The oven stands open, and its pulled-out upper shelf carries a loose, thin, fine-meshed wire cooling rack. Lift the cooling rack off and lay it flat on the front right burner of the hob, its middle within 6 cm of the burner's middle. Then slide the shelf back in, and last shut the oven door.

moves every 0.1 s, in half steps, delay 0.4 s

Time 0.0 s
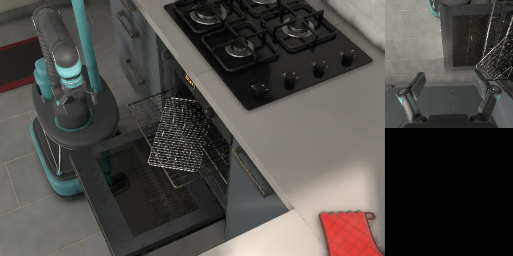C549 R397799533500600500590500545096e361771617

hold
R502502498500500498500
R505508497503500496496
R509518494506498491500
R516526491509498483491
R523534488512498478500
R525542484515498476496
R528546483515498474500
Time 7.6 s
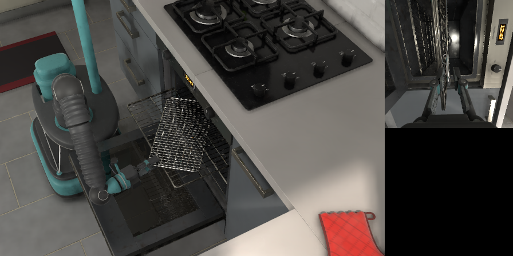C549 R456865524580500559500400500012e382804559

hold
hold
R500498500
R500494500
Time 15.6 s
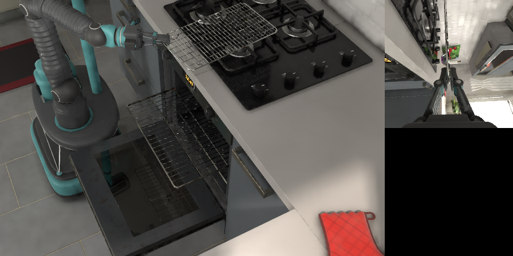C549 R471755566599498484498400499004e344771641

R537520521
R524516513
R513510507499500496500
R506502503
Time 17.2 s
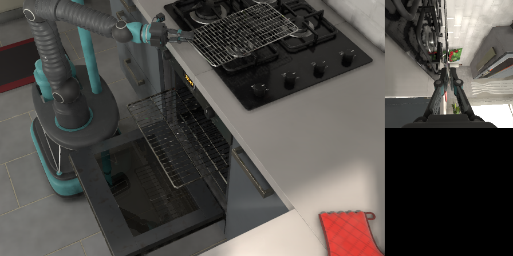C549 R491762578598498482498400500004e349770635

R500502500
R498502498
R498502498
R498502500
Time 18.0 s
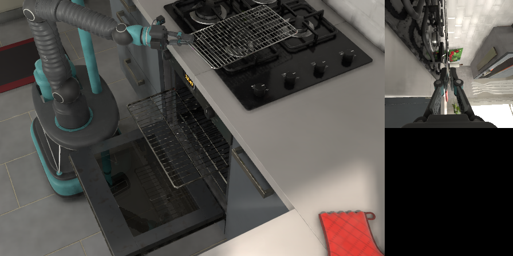C549 R491764578598498482498400500004e349770635

R500504500
R500502500
R500502500500500498500
R498502500
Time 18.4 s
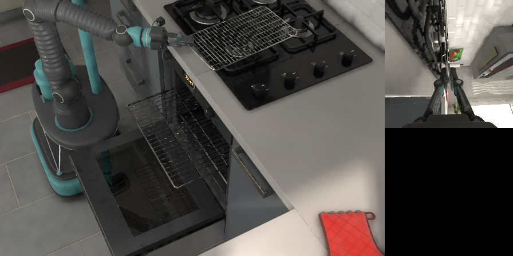C549 R490766578598498482498400500004e349770635

R498504500
R498504500
R500504498
R500498500
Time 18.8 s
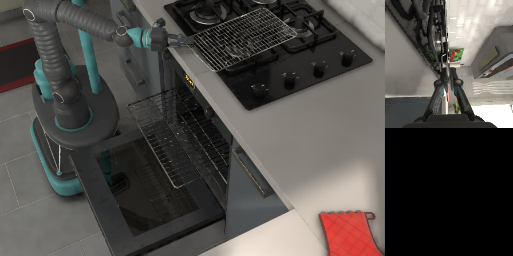C549 R491767578598498482498400500004e349770635

hold
R500498500
hold
hold
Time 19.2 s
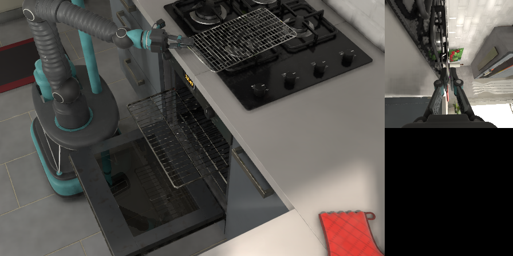C549 R490768578598497482497400500004e349770635

hold
R500500500500500502515
hold
R500500498
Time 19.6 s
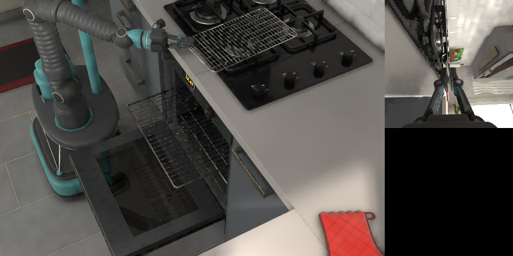C549 R490768578598497482497400500004e349770635

hold
hold
hold
hold
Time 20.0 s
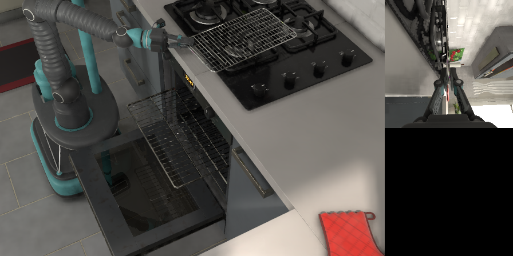C549 R491768578598499482499400500008e349770635

hold
R490500498500498500500
R481500494500496500500
R464500487500494500500
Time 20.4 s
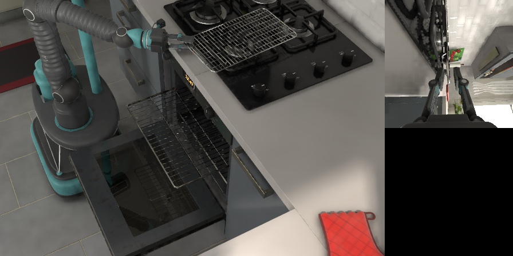C549 R491768578598498482498400500021e349770635

R453502481500492502500
R443500477500492502500
R441500477500492502500
R441500477502490502500
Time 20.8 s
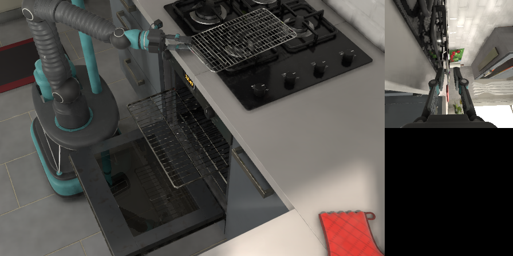C549 R488768577599498484498400500021e348770636

R445500480502490502500
R460502484
R476500489500496500500
R489500496
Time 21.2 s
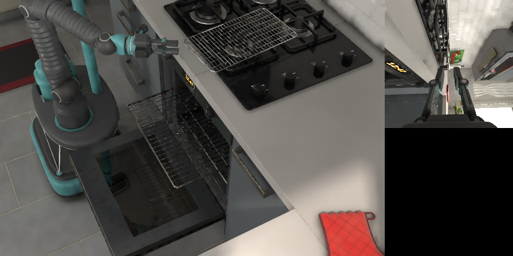C549 R477768573599499489499400501021e344770640

hold
hold
hold
R496506497
